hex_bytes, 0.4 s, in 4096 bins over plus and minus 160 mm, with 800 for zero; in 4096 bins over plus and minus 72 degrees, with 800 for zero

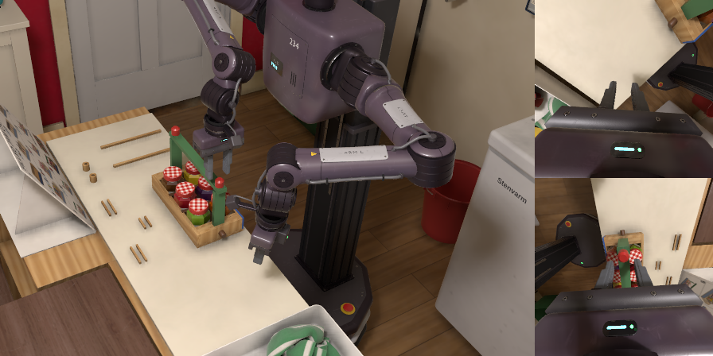R -46 1056 1283, 0 100 -1, -85 -1 -53, 36. L 63 1141 1103, -10 98 15, 31 -11 94, 27. Base. Camera 1280, 4 64 77, 100 -7 0

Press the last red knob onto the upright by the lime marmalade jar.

3B986976380883F80174680A802800800800800723800800800
